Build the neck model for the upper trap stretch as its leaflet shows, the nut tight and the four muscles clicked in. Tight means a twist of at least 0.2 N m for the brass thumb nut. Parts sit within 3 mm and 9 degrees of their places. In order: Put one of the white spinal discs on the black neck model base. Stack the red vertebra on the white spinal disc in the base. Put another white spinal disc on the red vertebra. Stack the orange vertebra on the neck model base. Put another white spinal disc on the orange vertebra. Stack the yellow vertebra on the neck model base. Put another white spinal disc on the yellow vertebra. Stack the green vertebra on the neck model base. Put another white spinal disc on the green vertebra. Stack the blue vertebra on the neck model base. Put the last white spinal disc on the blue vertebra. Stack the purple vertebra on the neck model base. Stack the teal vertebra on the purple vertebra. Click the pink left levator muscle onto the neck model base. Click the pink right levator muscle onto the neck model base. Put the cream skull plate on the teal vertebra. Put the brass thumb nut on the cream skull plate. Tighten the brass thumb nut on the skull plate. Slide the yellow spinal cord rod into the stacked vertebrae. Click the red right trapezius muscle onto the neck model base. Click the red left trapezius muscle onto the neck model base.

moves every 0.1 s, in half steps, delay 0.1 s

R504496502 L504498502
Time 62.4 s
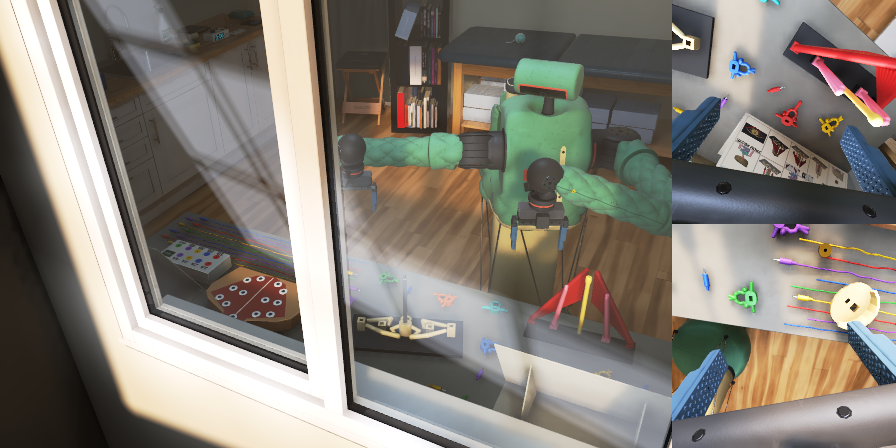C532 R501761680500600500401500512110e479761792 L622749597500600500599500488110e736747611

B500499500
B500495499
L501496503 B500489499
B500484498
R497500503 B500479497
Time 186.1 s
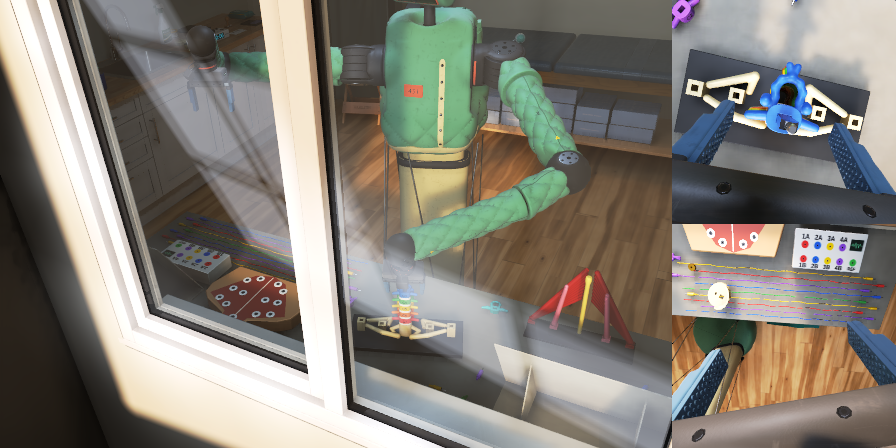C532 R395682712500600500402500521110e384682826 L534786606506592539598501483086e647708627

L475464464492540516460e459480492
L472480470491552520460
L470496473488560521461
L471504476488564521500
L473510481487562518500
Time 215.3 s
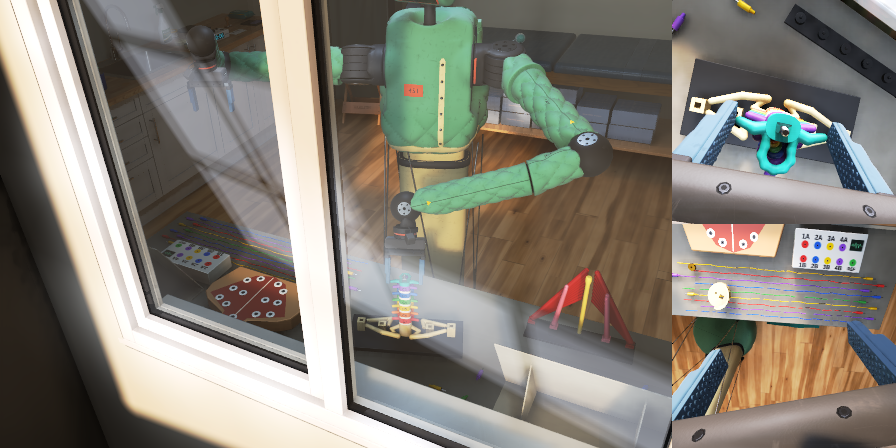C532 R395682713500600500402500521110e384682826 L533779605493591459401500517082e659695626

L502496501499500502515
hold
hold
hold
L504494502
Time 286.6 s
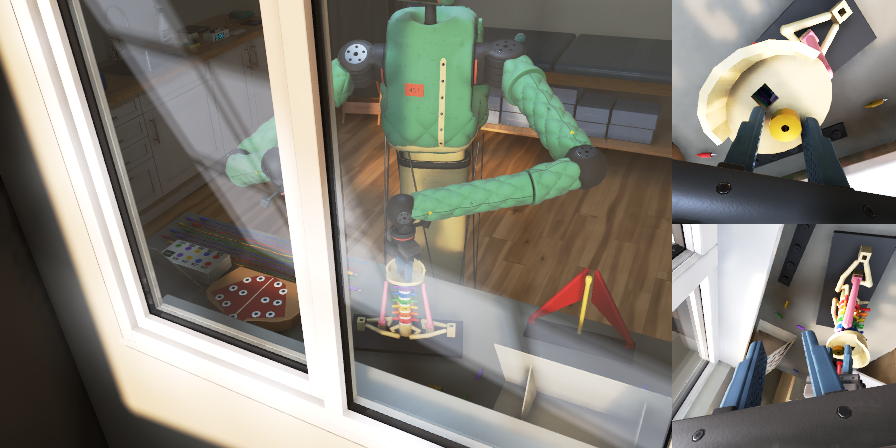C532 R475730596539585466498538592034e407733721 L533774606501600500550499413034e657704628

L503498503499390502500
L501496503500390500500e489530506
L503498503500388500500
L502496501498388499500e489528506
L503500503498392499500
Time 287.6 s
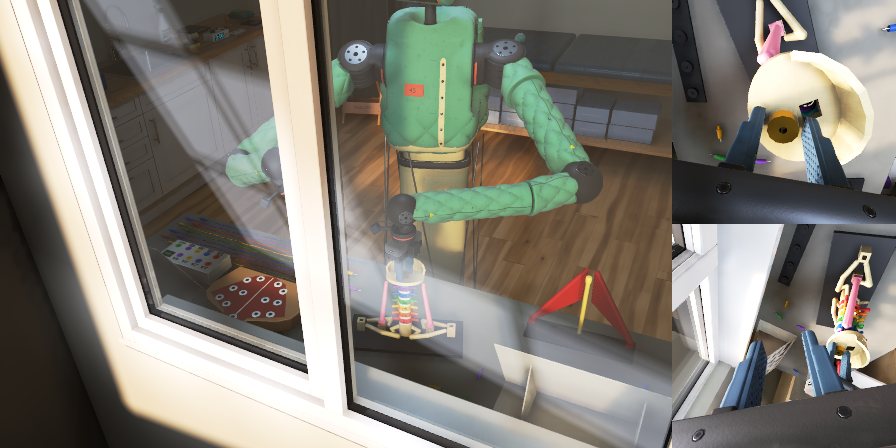C532 R475730596539585466498538592034e407733721 L534774606501600499559500581034e658718632

L504498502500472500500
Le492498498
L503498503500500500465
hold
hold
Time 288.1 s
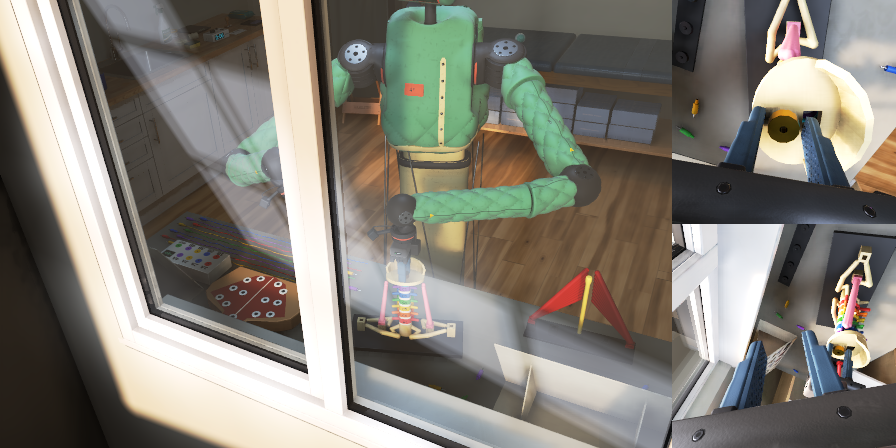C532 R475730596539585466498538592034e407733721 L534774606501600500535500594034e657720633

hold
L501498503500502500500
L501498503500526500500
L501498503500558500500
L501498503500586500500e493478490
L502496501500598500500
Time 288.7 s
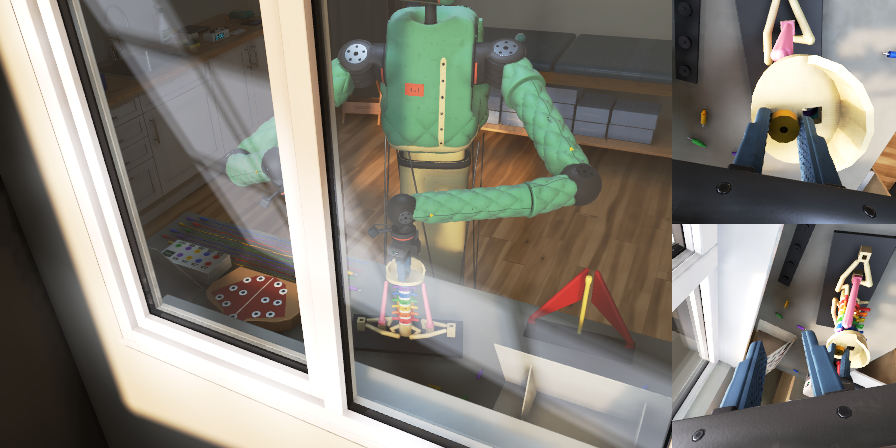C532 R475730596539585466498538592034e407733721 L534774606501600500553500585026e657719632

L502496501502606501500
L502496501502610501500e492472490
L502496501500612500500
L502496501500608500500
L501496503500608500500e487474490
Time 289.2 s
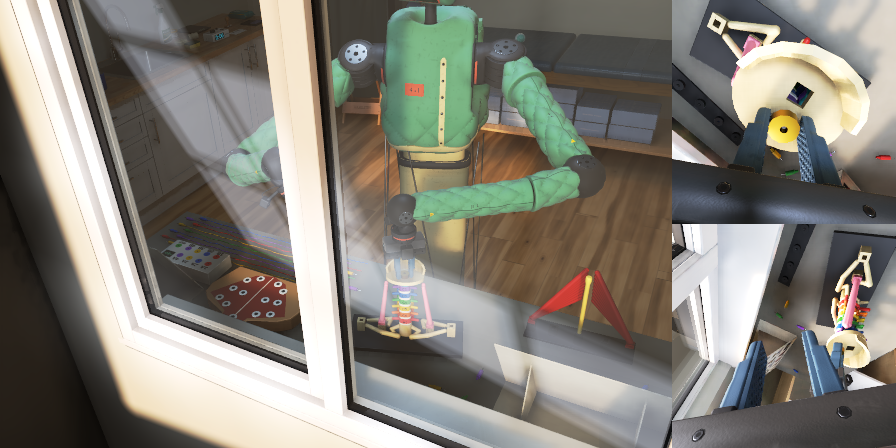C532 R475730596539585466498538592034e407733721 L534774606500600500600500506026e658711630

L501496503500608500500
L501496503501610498500
L501496503501612498500
L501496503500610500500e484480492
L501496503500610500500
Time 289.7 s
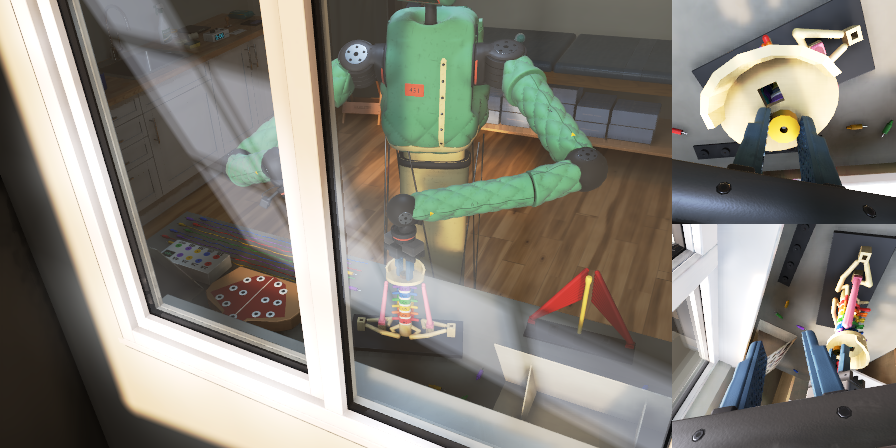C532 R475730596539585466498538592034e407733721 L534774606501600500560500420026e658705628

L501496503500610500500
L501496503500608500500e485484493
L501496503500610500500
L501496503500608500500
L501496503500612500500e483486494
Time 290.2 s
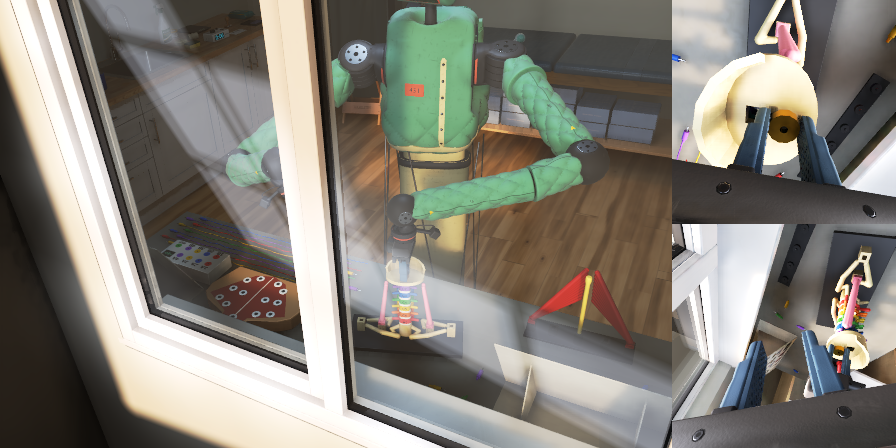C532 R475731596539585466498538592034e407733721 L534774606501600499465500406026e657699627

L501496503501608498500
L500496504501610498500
L500496504501610498500e485486495
L500496504503610499500
L500496504501610498500
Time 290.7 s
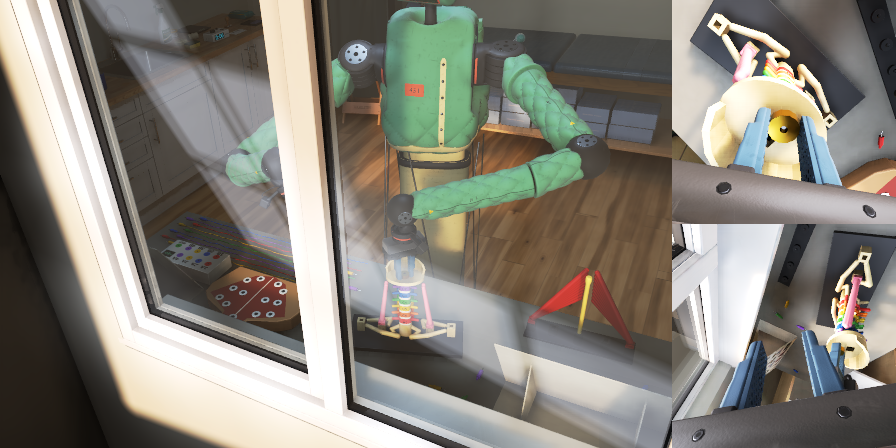C532 R475731596539585466498538592034e407733722 L534774606500600499402500479026e657694626

L501496503500608500500e486490496
L501496503500608500500
L501496503501602498500
L501496503501590498500e482494496
L501496503500560500500
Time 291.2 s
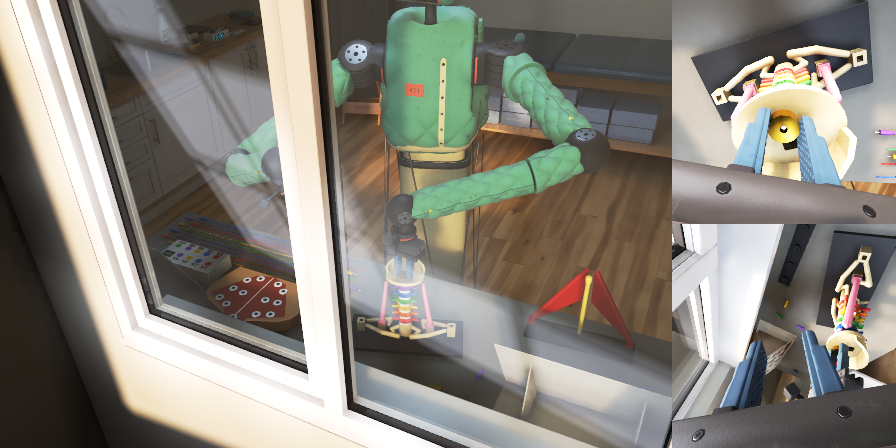C532 R475730596539585466498538592034e407733722 L534774606501600499429501570026e656690625

L501496503500528500500
hold
hold
hold
hold
hold
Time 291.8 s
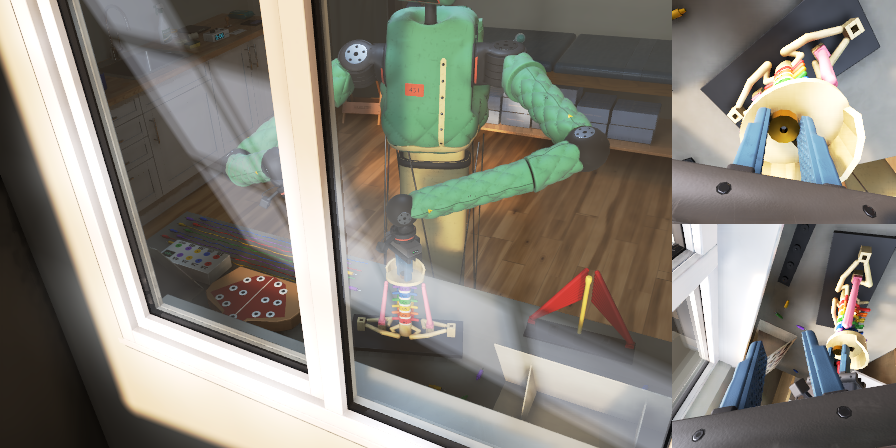C532 R475730596539585466498538592034e407733722 L534775606501600500450501587026e655688625

L501496503500498500514
L501496503500498500509
hold
L504498502
L504498502499498502500
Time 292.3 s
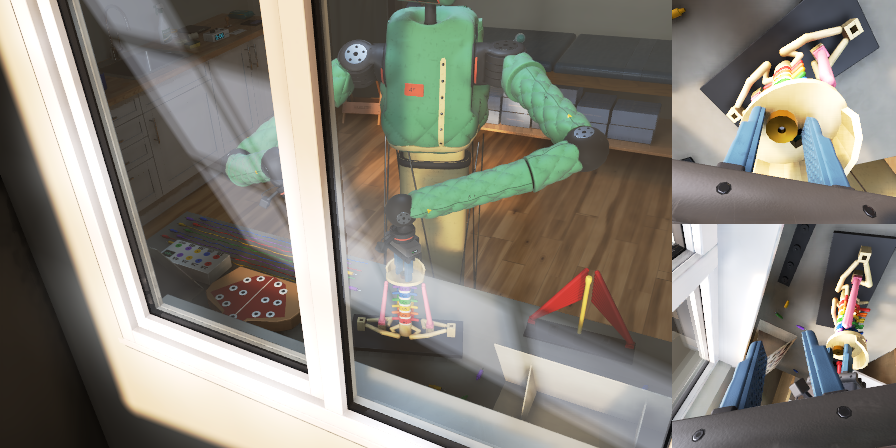C532 R475730596539585466498538592034e407733722 L533774606501600500450501587035e655688625

L504498502499472502500
L504496502500440500500
L504496502500414500500e491518500
L504498502499398502500
L503498503499392502500e493520501
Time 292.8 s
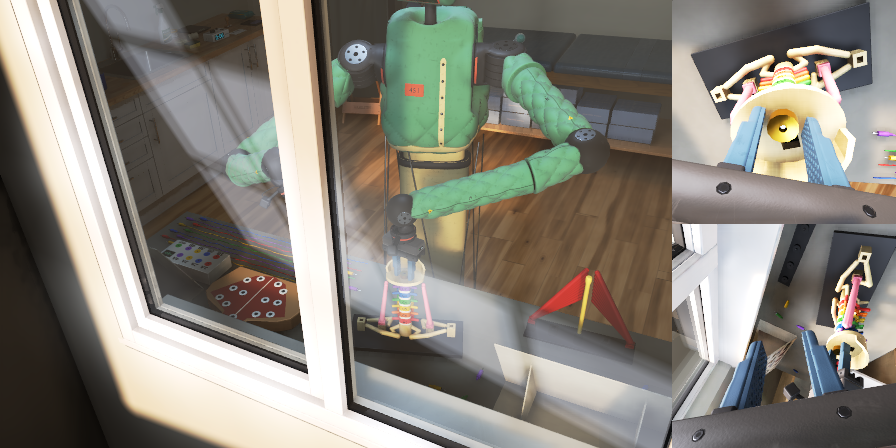C532 R475731596539585466498538592034e407733721 L534774606501600500416501554035e656690625

L501498503500392500500
L502496501500392500500
L502498501500390500500e490524502
L504496502498390499500
L503498503498390499500
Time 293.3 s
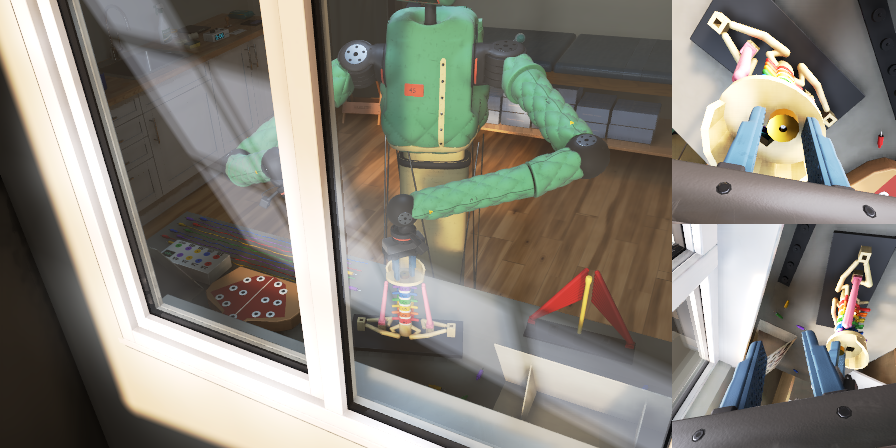C532 R475730596539585466498538592034e407733721 L533774606500600500409500459035e657695626

L503498503499392502500e492526503
L502496501499390502500
L502498501500390500500
L503498503500388500500e488528503
L501496503500392500500
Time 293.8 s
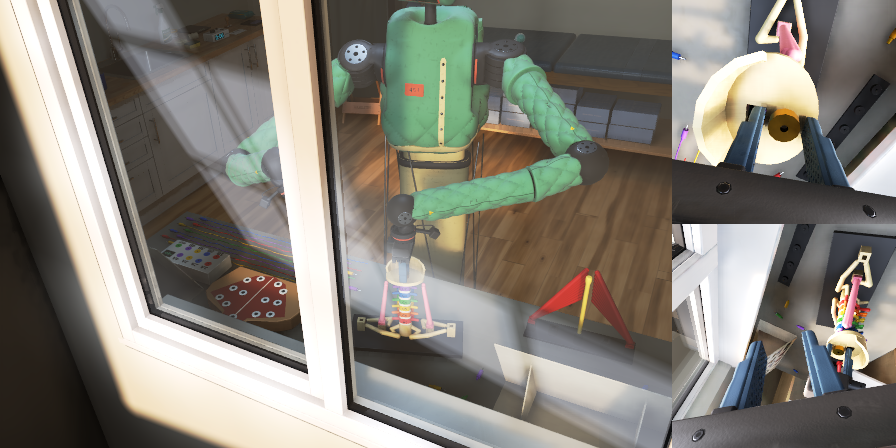C532 R475730596539585466498538592034e407733721 L534774606501600500485500401035e657700627

L503498503499390502500e492522503
L504498502497390501500
L502496501498390499500
L501498503500390500500
L502498501499390502500e490532507
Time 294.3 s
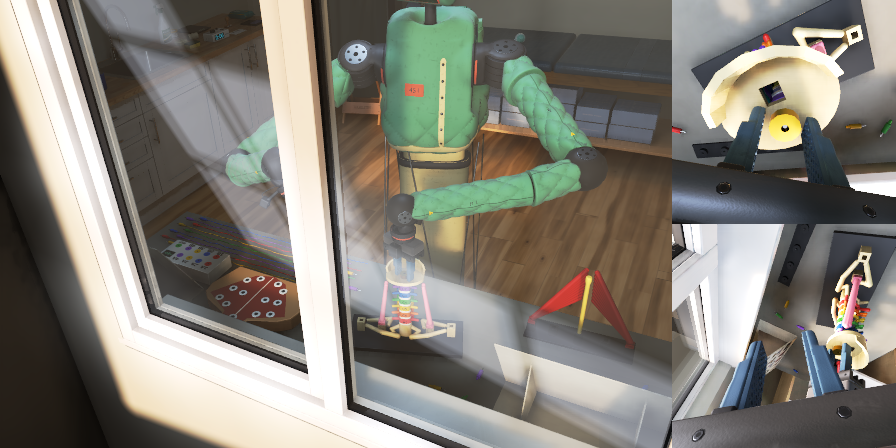C532 R475730596539585466498538592034e407733721 L533774606501600500575499434035e658705628

L504498502499390502500
L503498503500390500500e490530507
L503498503500392500500
L502496501497390501500e489528506
L502498501497390501500
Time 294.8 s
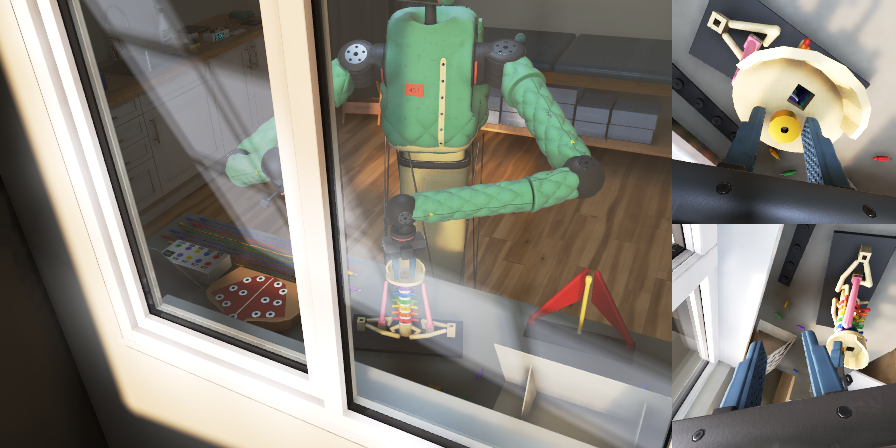C532 R475730596539585466498538592034e407733721 L534775606501600500596499527035e658713630

L502496501499390502500e488530508
L503498503500398500500
L504496502500410500500
L503498503499440502500
hold
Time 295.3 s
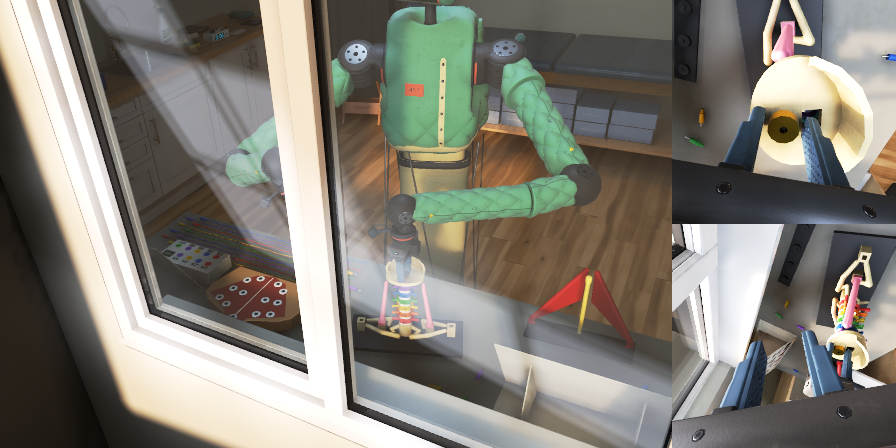C532 R475730596539585466498538592034e407733721 L534774606501600500539500592035e657720632

hold
L502498501500500500465
hold
hold
hold
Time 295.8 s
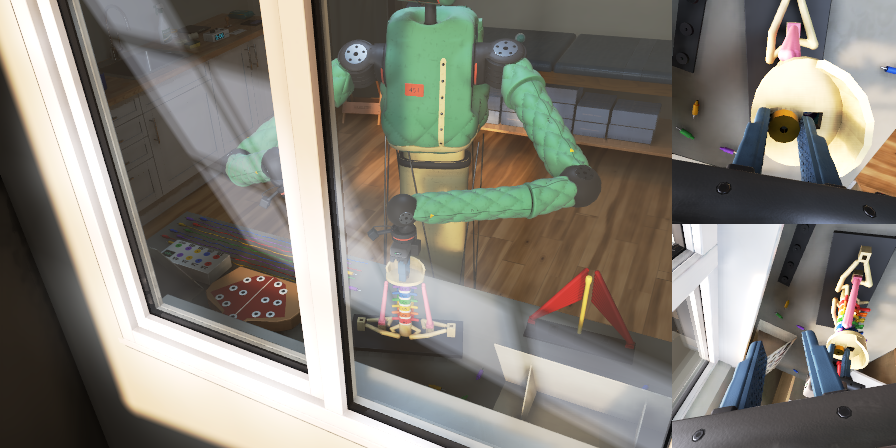C532 R475730596539585466498538592034e407733721 L534774606500600500535500594026e657721633

L503498503500502500500
L503498503500528500500e490488493
L503498503500560500500
L502498501500588500500
L502498501501604498500e490474489
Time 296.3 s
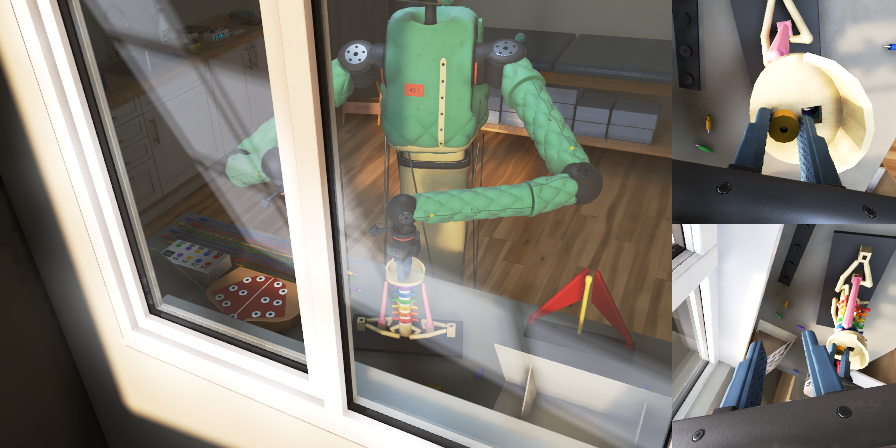C532 R475731596539585466498538592034e407733721 L534774606500600500560500580026e658719632

L502498501501606498500
L502498501501608498500e487474490
L502498501501610498500
L502498501501612498500e487472490
L502498501500610500500
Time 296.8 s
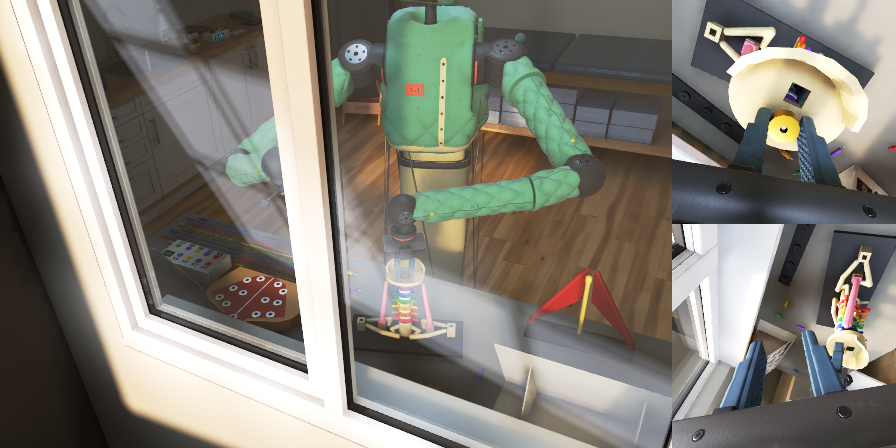C532 R475730596539585466498538592034e407733721 L534774606500600500600500495026e658712630

L502498501500610500500
L501496503500612500500e486478491
L501496503500610500500
L499496502501610498500
L499496502501610498500e484480492
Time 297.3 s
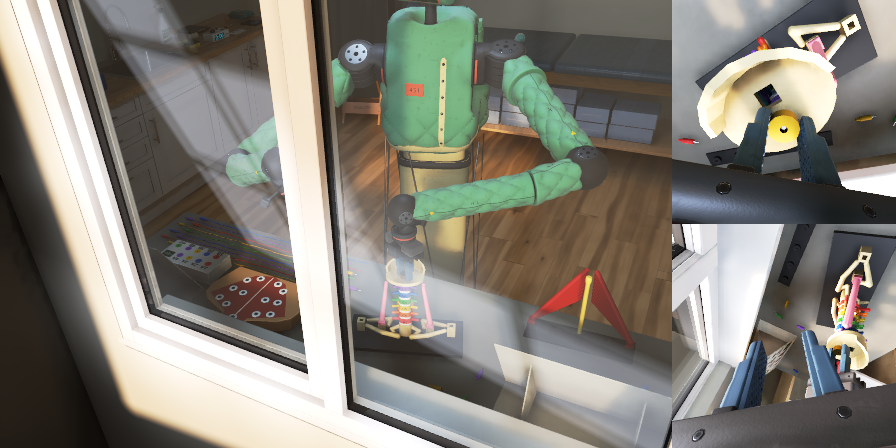C532 R475731596539585466498538592034e407733721 L534775606500600500550500413026e658705628

L499496502500612500500
L501496503500610500500
L501496503500610500500e487484494
L501496503500608500500
L501496503502612501500
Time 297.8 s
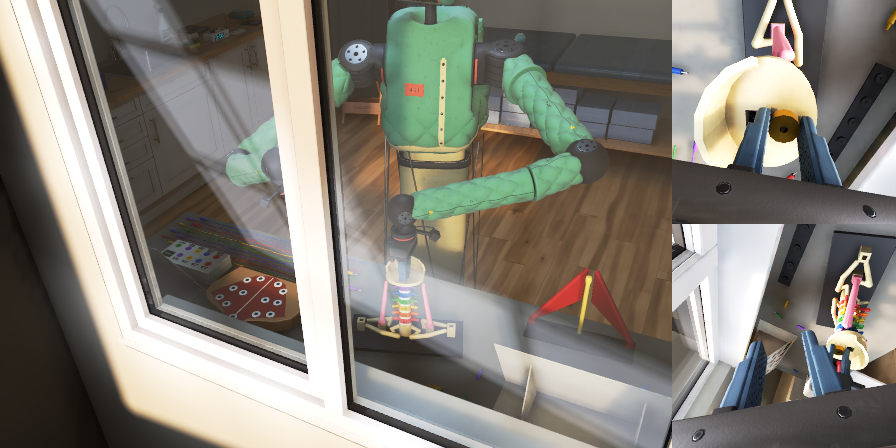C532 R475731596539585466498538592034e407733722 L534775606501600499454500411026e657699627

L500496504502610501500e483486494
L500496504500608500500
L500496504500610500500
L500496504501608498500e486490496
L500496504501610498500
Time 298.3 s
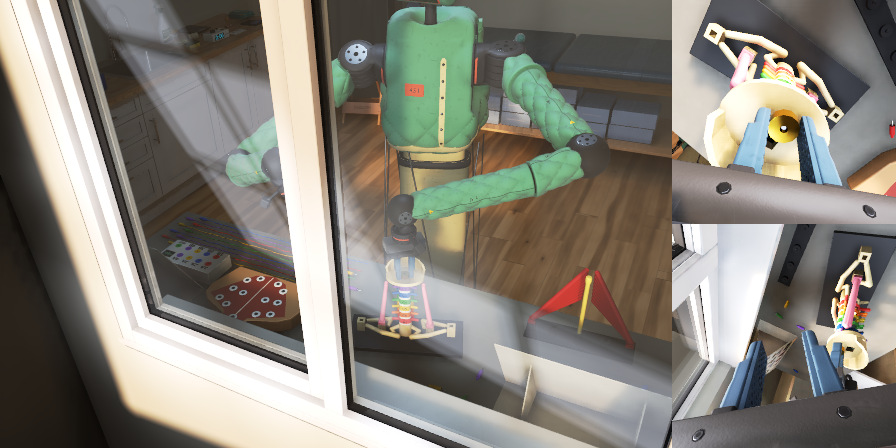C532 R475731596539585466498538592034e407733722 L534775606500600499400500491026e657694626

L500496504501610498500e485486495
L501496503501608498500
L503496503501604498500
L503496503501590498500
L503496503500556500500e484496497
